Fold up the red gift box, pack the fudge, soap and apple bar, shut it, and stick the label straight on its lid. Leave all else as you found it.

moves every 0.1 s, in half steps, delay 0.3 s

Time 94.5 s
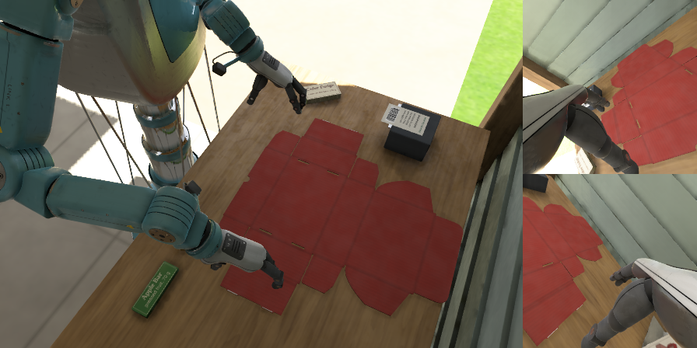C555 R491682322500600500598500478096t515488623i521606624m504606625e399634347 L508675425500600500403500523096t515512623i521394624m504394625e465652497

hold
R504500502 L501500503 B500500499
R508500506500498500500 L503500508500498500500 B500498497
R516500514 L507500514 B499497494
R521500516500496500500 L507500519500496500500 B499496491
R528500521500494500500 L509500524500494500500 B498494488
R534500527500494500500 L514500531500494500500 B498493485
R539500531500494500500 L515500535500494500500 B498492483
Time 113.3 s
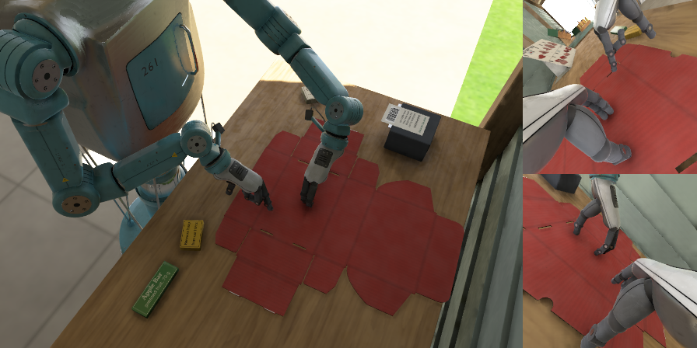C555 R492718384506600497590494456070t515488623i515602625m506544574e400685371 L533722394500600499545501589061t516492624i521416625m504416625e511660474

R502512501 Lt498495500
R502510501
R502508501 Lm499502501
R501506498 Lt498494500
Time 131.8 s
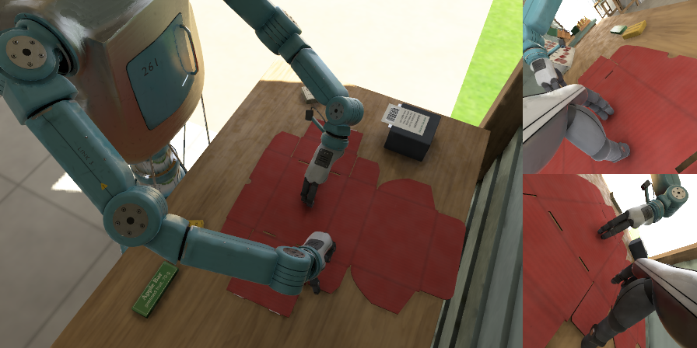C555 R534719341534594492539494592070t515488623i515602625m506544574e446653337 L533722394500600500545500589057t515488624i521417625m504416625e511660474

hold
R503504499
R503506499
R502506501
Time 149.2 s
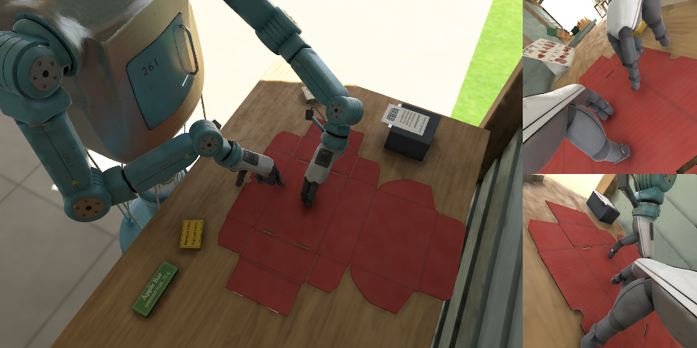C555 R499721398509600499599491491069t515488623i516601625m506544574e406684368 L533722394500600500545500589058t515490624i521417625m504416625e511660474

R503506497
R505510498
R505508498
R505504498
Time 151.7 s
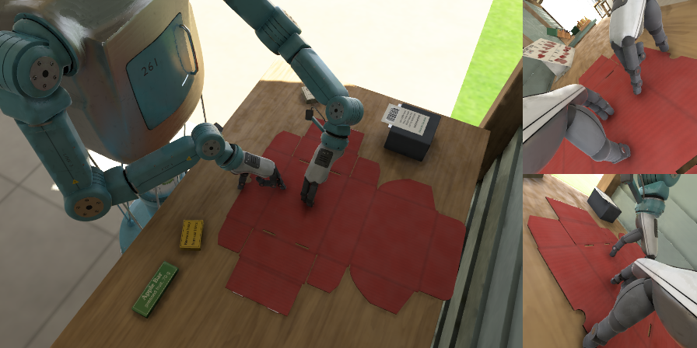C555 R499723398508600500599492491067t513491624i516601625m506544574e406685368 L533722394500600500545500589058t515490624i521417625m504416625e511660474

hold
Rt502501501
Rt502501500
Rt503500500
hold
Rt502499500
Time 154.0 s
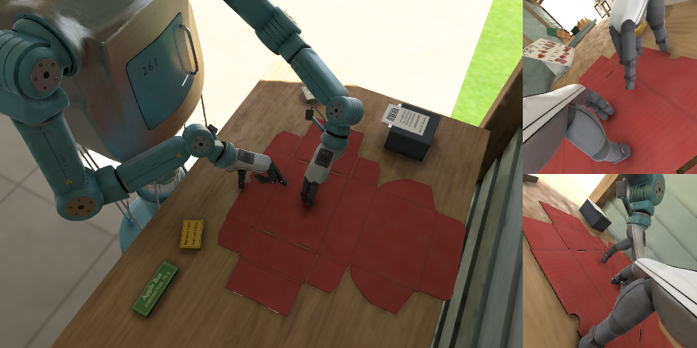C555 R500720397527596490596473492071t517487623i516602625m506544574e402685368 L533722394500600500545500589058t515490624i521417625m504416625e511660474

R492492503488500474500t499502501
R492492503488500474500
R492494503488500474500t499500500
R492494503488500473500
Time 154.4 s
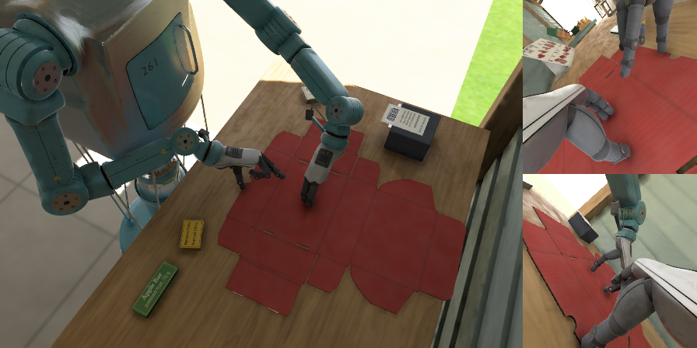C555 R499716397546587481588452496068t515490623i516602625m506544574e393684371 L533722394500600500545500589058t515490624i521417625m504416625e511660474

R494494504489500477500
R497498501493500486500t500500499
hold
hold
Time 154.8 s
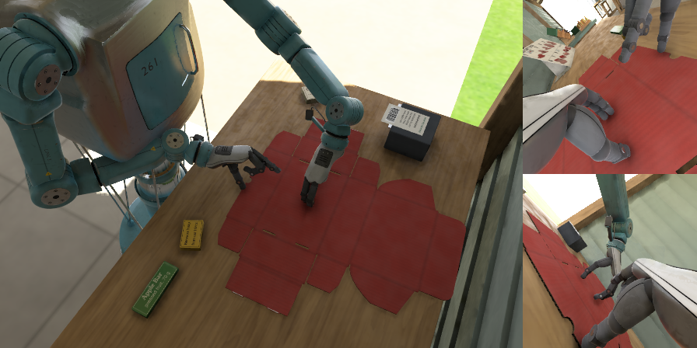C555 R498714398562574474577436501068t515489623i516602625m506544574e386683375 L533722394500600500545500589058t515490624i521417625m504416625e511660474

hold
Rt501503501
Rt501504502
Rt501505502
hold
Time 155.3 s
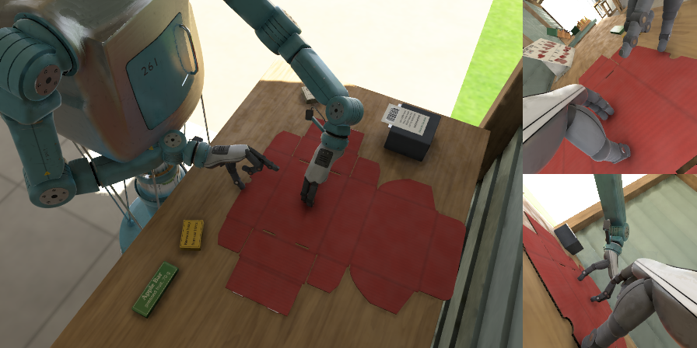C555 R497713398565571473574433502070t515488622i516602625m506544574e385683375 L533722394500600500545500589058t515490624i521417625m504416625e511660474

Rt502505501
Rt502505501
hold
Rt502503500
Rt501503500
hold
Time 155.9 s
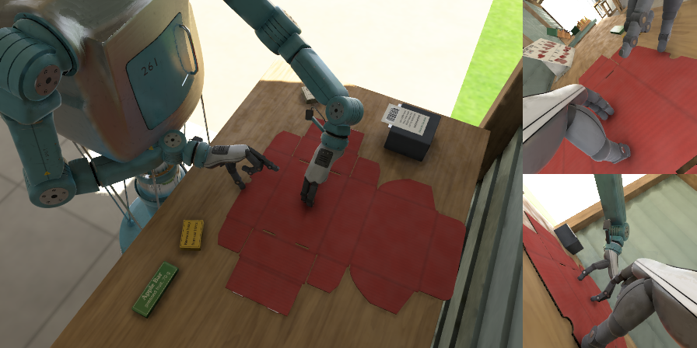C555 R497713398564571472575434502068t515489623i516602625m506544574e385683375 L533722394500600500545500589058t515490624i521417625m504416625e511660474

Rt501503501
hold
hold
hold
Rt501503500
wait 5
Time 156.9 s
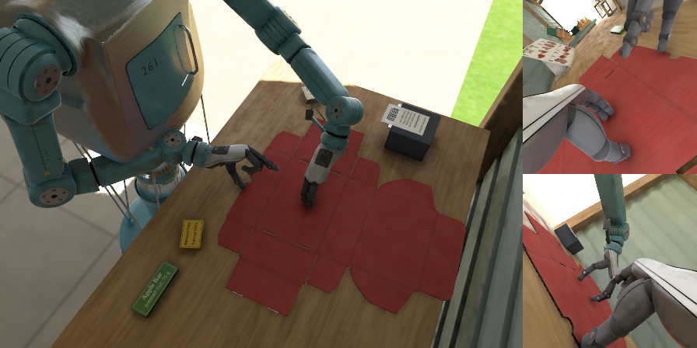C555 R497713398564571473575434502068t516490623i516602625m506544574e385683375 L533722394500600500545500589058t515490624i521417625m504416625e511660474

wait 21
Rt500499501
Ri501503499m500501509
Ri503503499m498512532
Rt500498500i505503499m498533546
Rm498554539
Ri503504499m500550521
Rm500530505
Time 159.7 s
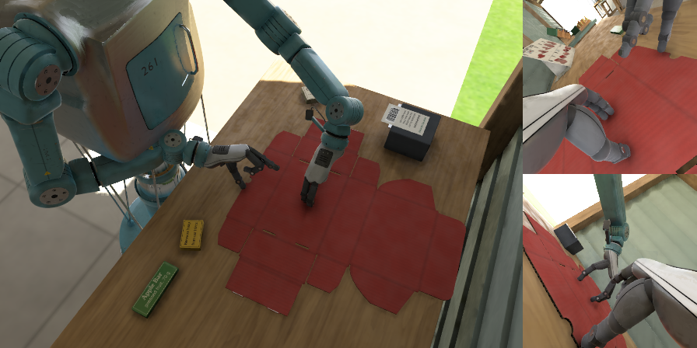C555 R497713398565571473575433502069t516490623i517602625m506544586e385683375 L533722394500600500545500589058t515490624i521417625m504416625e511660474

Rm500515500
hold
hold
R482488483504500511500t500509501i500495501m500494499e479494484 L497520505
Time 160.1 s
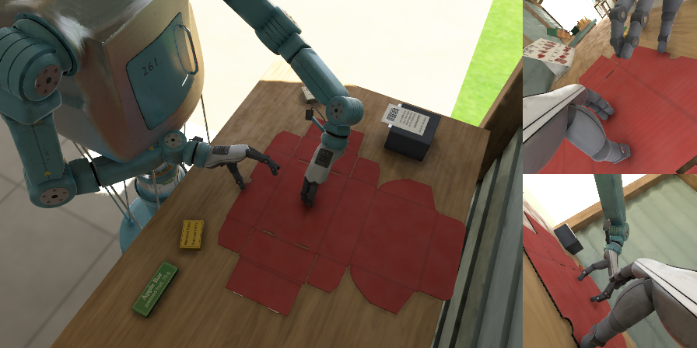C555 R498713398565571473574433502096t515488623i521604625m504600626e385683375 L533722394500600500545500589058t515490624i521417625m504416625e511660474

R460474466508500521500t500515501i500489501m500488499e462486467
R451472462510498527500i500488501m500488500
R453480463510498527500t499505500i500490500m500494500
R455488464510498527500t499503500i500496500m500495501 L497518505
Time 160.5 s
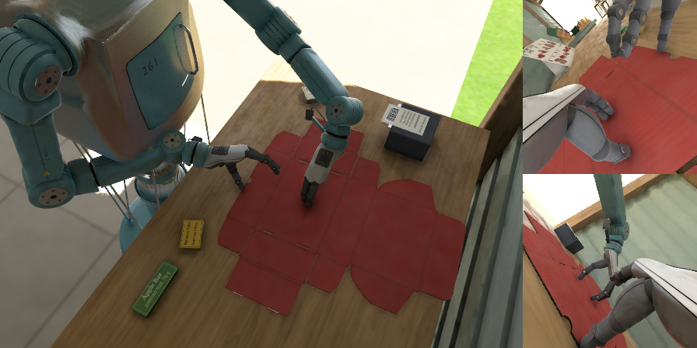C555 R496713397562574473577436501096t516490623i521604625m504605625e384683374 L533722394500600500545500589058t515490624i521417625m504416625e511660474

R458494461511498529500t500504500i500499500m500498500
R456498458512498532500t500510500i500498500m500497500
R453500454514498533500t500502500i500499500m500499500 L497516505
R452500451515498534500t500498500m500499500e498462418
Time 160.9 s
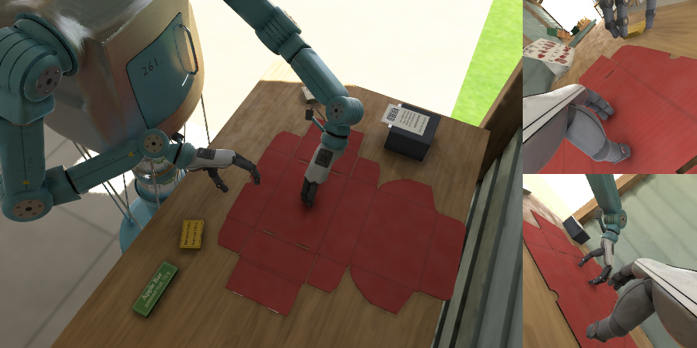C555 R484708389547586480588452499075t515502624i521591626m504593625e377679363 L533722394500600500545500589058t515490624i521417625m504416625e511660474

R455502450514496533500t500495500 L498514504
R456504451512496532500
R457506454511498529500 L498512504
R459508455509500524500
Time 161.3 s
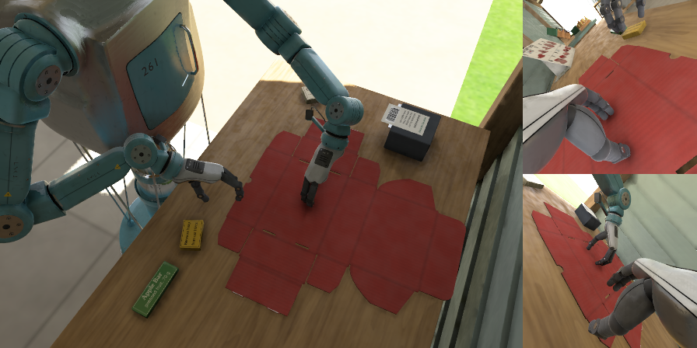C555 R473708380525596490597475497069t515507624i521590626m504591625e375672347 L533722394500600500545500589058t515490624i521417625m504416625e511660474

R464510455508500517500
R467524461505500509500
R473534468503500503500
R484526482
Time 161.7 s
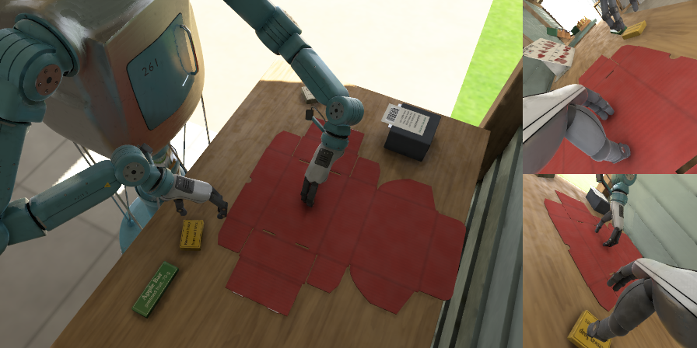C555 R463709370504600498600496498072t515504624i521590626m504591625e374661333 L533722394500600500545500589058t515490625i521417625m504416625e511660474

hold
R501502498
hold
R500502500
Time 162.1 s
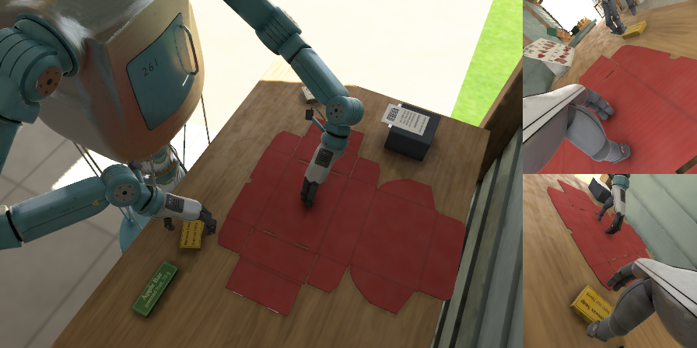C555 R457715363500600500600500498072t515504624i521590626m504591625e370653328 L533722394500600500545500589058t515490625i521417625m504416625e511660474

R502510501
R502520501
R503524499
R501524498
R502522501
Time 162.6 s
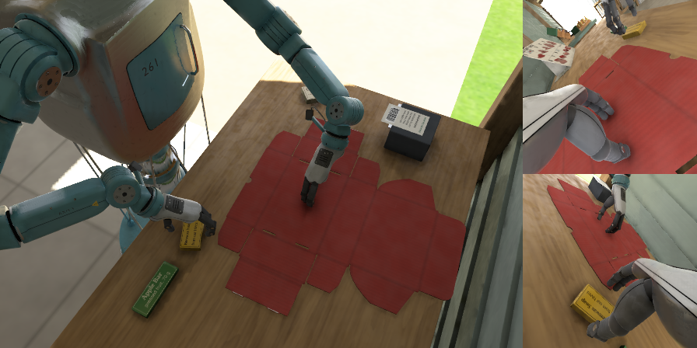C555 R457716363500600500600500498072t515504624i521590626m504591625e370653328 L533722394500600500545500589058t515490625i521417625m504416625e511660474

R500522500
R503514499
hold
hold
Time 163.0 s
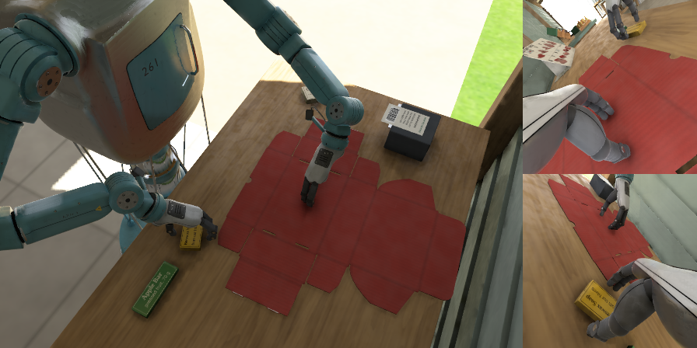C555 R457721363500600500600500498072t515504624i521590626m504591625e370655330 L533722394500600500545500589058t515490625i521417625m504416625e511660474

R500500500
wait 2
Rt500505500i500496500m500495500
hold
Rt500505500i500496500m500495500
Rt500505500i500496500m500495500
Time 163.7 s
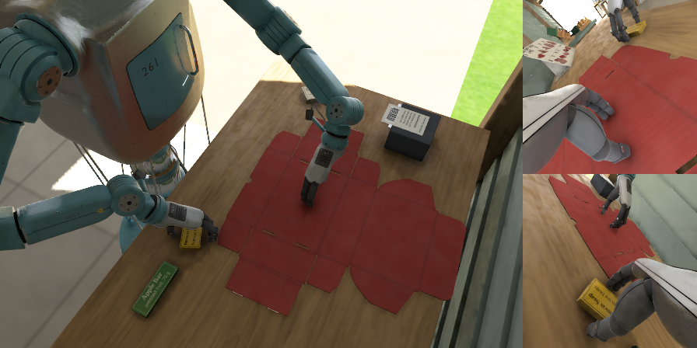C555 R457722363500600500600500498072t515504624i521590626m504591625e370656331 L533722394500600500545500589058t515490625i521417625m504416625e511660474

Rt500505500i500496500m500495500
Ri500495500m500495500
Rt500504500i500495500m500495500
Rt500504500i500495500m500495500
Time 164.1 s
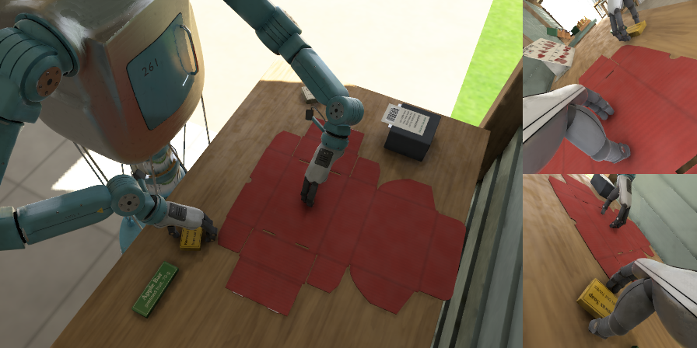C555 R457722363500600500600500498061t515509624i521585626m504585625e370656331 L533722394500600500545500589058t515490625i521417625m504416625e511660474

Rt500504500i500495500m500495500
Rt500504500i500495500m500495500
Rt500504500i500495500m500495500
Rt500499500i500498500m500500499
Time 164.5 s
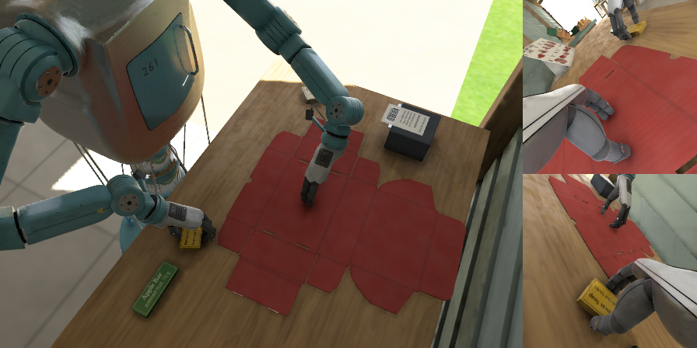C555 R457722363500600500600500498050t515514624i521579626m504579625e370656331 L533722394500600500545500589058t515490625i521417625m504416625e511660474

Rt500504499i500498499m500499499
Rt500508499i500496499m500498499
Rt501512499i500494499m500497500
hold
Ri500493499m500495499
R501482494499502502500
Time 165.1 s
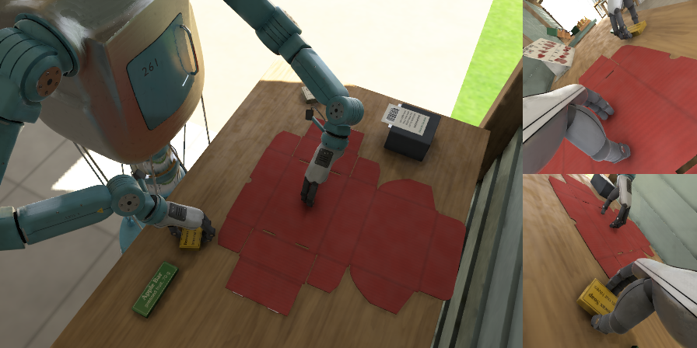C555 R457722363500600500600500498045t515516624i521575625m504576625e370656331 L533722394500600500545500589058t515490625i521417625m504416625e511660474

R500448485499504502500
R501444470500508500500
R501470454500512500500
R500494438500516500500
R501502421500518500500
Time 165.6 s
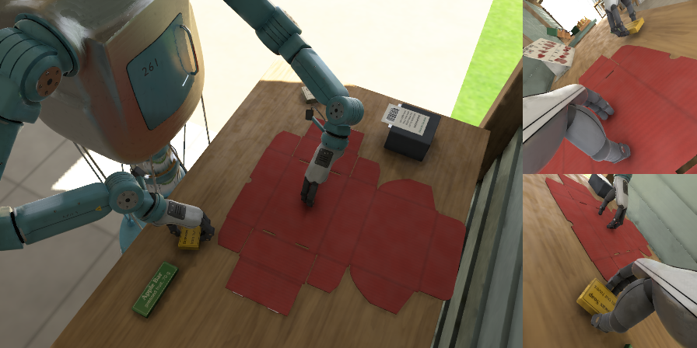C555 R457717361500600500600500496044t516516625i521575625m504575625e370653329 L533722394500600500545500589058t515490625i521417625m504416625e511660474

R500502410500518500500
R498502400500520500500e501442470
R497502397500520500500
R498500398498520499500
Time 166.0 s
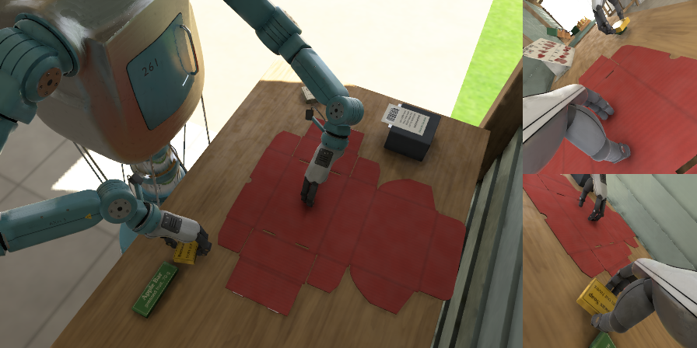C555 R457714348500600500599500485044t516516625i521575625m504575625e369645323 L533722394500600500545500589058t515490625i521417625m504416625e511660474

R502500410498518499500
R504500425500516500500t500511498
R503506440500514500500
R503516455497512501500
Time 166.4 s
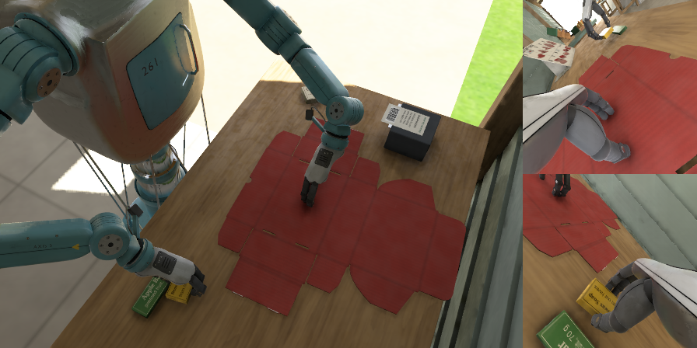C555 R456714326500600500596500471044t516516625i521575625m504575625e370634318 L533722394500600500545500589058t515490625i521417625m504416625e511660474

R503526470499510502500
R504532482500506500500
R502530490
R502524496498502499500
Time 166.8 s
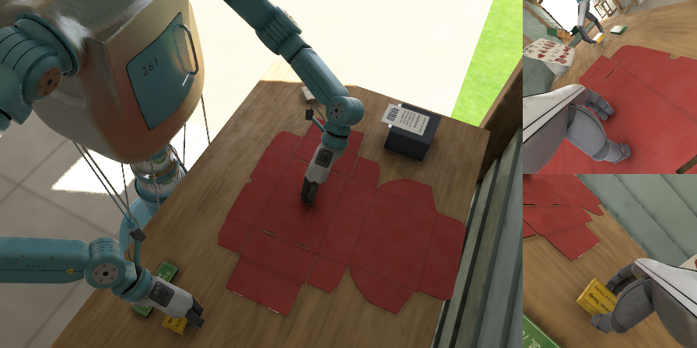C555 R457715313500600500592500460044t515516624i521575625m504575625e371633317 L533722394500600500545500589058t515490625i521417625m504416625e511660474

R501514498
R500506500500500500500
L500512504
hold
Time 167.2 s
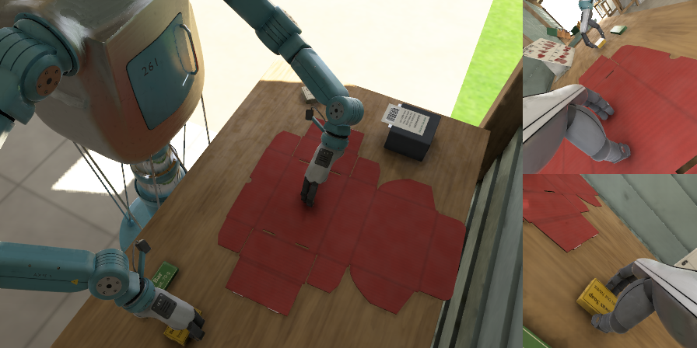C555 R457722310500600500591500458044t515516624i521575625m504575625e371639319 L533722394500600500545500589058t515490625i521417625m504416625e511660474

hold
Rt500505500i500497500m500498500
Rt500501500i500499500m500499500
Rt500499500i500501500m500501500
Rt500499500i500502500m500502500
Rt500498500i500503500m500503500
Rt500497500i500503500m500503500
Rt500492500i500508500m500509500
Ri500509500m500509500
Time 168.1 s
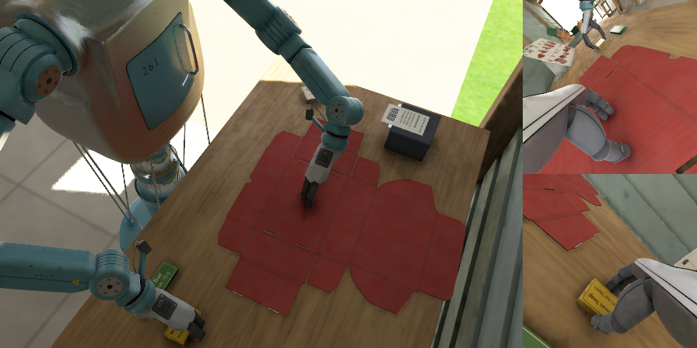C555 R457722310500600500591500458047t515514624i521577625m504577625e371640319 L533722394500600500546500589058t515489625i521417625m504416625e511660474

hold
hold
hold
hold
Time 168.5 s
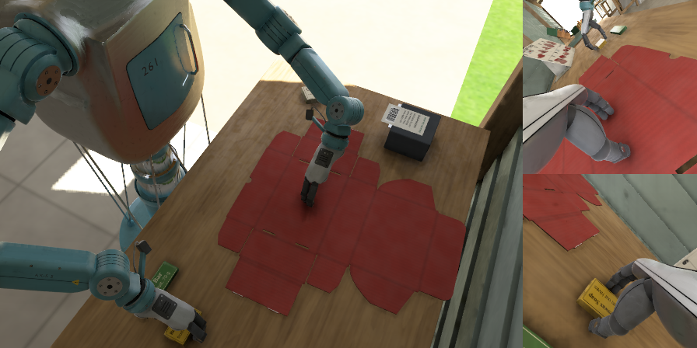C555 R457722310500600500591500458063t515508624i521585625m504585625e371640319 L533722394500600500546500589058t515489625i521417625m504416625e511660474

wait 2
R502474501
R504450502
R502450510
R500462520502498501500 L498512504
R499470537502494501500
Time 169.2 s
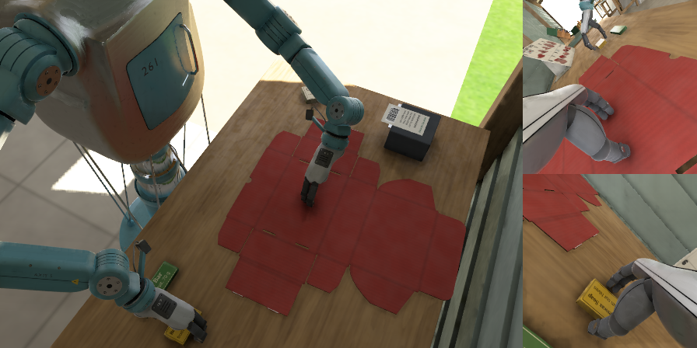C555 R457720310500600500591500457065t515507624i521587625m504587625e371638319 L533722394500600500546500589058t515489625i521417625m504416625e511660474

R499474555500492500500
R498480572500490500500
R497488578500490500500
R499494550500494500500
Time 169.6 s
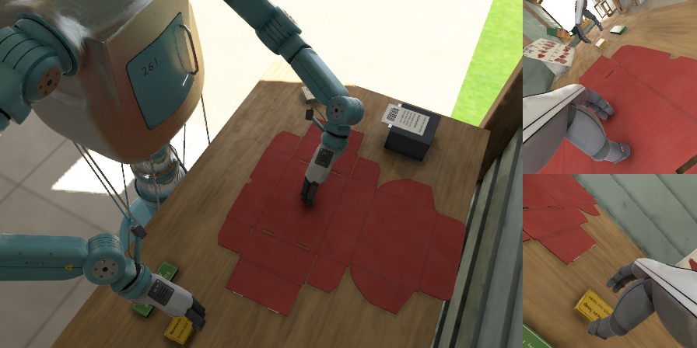C555 R457711315500600500591500459066t515507624i521587625m504587625e371629316 L533722394500600500546500589058t515489625i521417625m504416625e511660474

R501500518
hold
hold
L484510515
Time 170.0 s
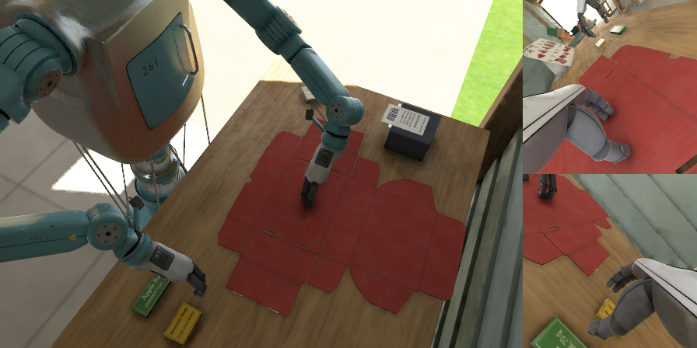C555 R457707329500600500594499465066t515506624i521587625m504587625e369631317 L533722395500600500545500589058t515489625i521417625m504416625e511660474

L469510523
L464510525
L462512524
L462512524
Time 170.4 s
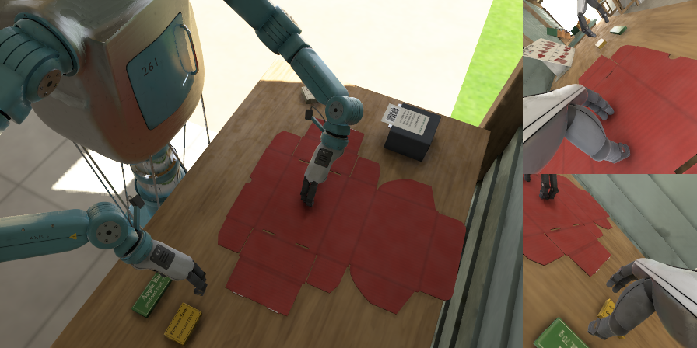C555 R457708329500600500594500465066t515506624i521587625m504587625e369632317 L532722395500600500545500589058t514489625i521416625m504416625e511661476

R500500500 L461512526e493512539
L461512526
L462512524
L461510526
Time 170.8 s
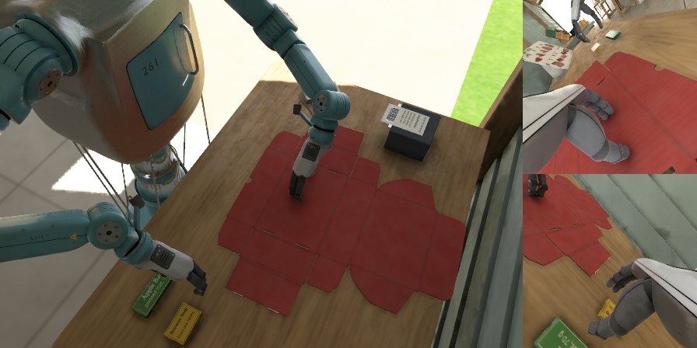C555 R457708329500600500594500465066t515506624i521587625m504587625e369632317 L525722400500600500545500589059t513490625i520416625m504416625e509664484

L459510527
L461510528
L461510526
L460510525
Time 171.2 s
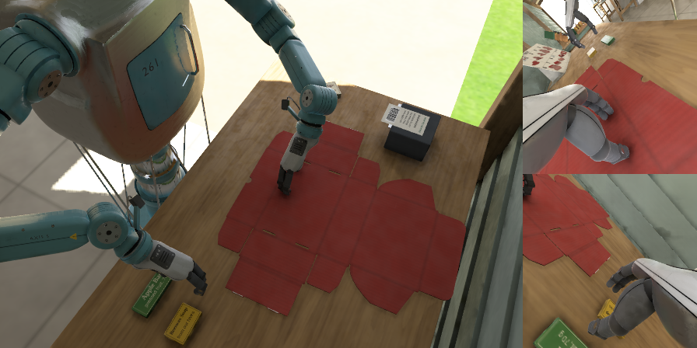C555 R457708329500600500594500465066t515506624i521587625m504587625e369632317 L518722404500600500545500589059t513490624i520416625m504416625e507666491

L460510525
L461510526
L462510524
L462510524
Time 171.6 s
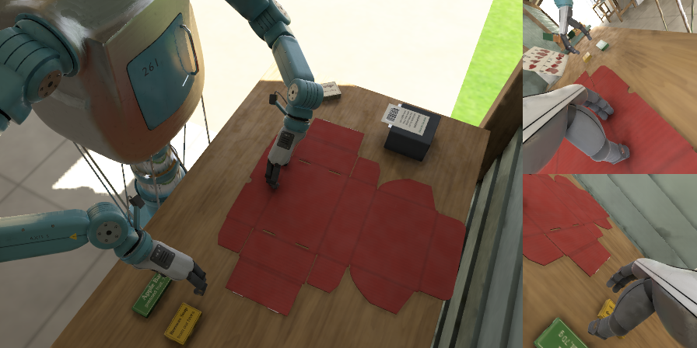C555 R457708329500600500594500465066t515506624i521587625m504587625e369632317 L510722409500600500545500589059t513490625i521416625m504416625e505667498

L462510524
L461510526
L461510528
L462510529
